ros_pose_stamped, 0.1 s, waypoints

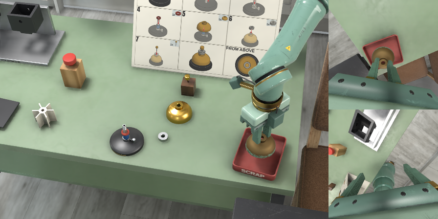R 469 -105 254, 0 0 -100, 0 -100 0, 110. L 285 671 93, 0 -1 -100, -100 -8 0, 23. Base. Camera 852 1260 1114, -30 -58 -75, -85 52 -6
right_pose: {position: {x: 0.4691, y: -0.1045, z: 0.2541}, orientation: {x: 1.000, y: 0.000, z: -0.001, w: 0.000}}
right_gripper: {position: 0.1100}
left_pose: {position: {x: 0.2848, y: 0.6710, z: 0.0927}, orientation: {x: 0.735, y: -0.678, z: 0.002, w: 0.002}}
left_gripper: {position: 0.0232}
base: {forward: 0.0000, left: 0.0000, turn_left: 0.000}

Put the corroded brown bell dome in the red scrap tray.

right_pose: {position: {x: 0.4689, y: -0.1048, z: 0.2544}, orientation: {x: 1.000, y: 0.000, z: 0.000, w: 0.000}}
left_pose: {position: {x: 0.2840, y: 0.6703, z: 0.0868}, orientation: {x: 0.736, y: -0.677, z: 0.001, w: -0.001}}
left_gripper: {position: 0.0190}
base: {forward: -0.0001, left: 0.0000, turn_left: 0.000}
